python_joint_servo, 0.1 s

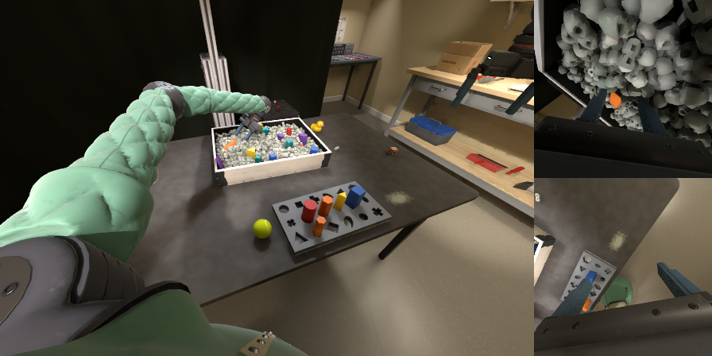R joints 91 45 -65 90 -89 115 -135, 833 -302 400, 0 0 -100, 0 -100 0, 110. L joints 95 39 -116 61 88 -109 9, 886 535 80, -49 44 -75, -25 -90 -36, 53. Torso joints 574. Base. Head 24 42. Camera 141 36 589, 67 30 -68, 41 -91 0
right.servo_j([1.597, 0.779, -1.139, 1.567, -1.561, 2.014, -2.349])
right.gripper.move(0.110)
left.servo_j([1.650, 0.683, -2.018, 1.056, 1.539, -1.908, 0.163])
left.gripper.move(0.053)
torso.move(0.574)
base.move(0.000, 0.000, 0.000)
head.move(0.423, 0.736)

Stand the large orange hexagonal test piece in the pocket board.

right.servo_j([1.596, 0.778, -1.140, 1.566, -1.561, 2.014, -2.350])
left.servo_j([1.636, 0.703, -2.017, 1.076, 1.531, -1.892, 0.169])
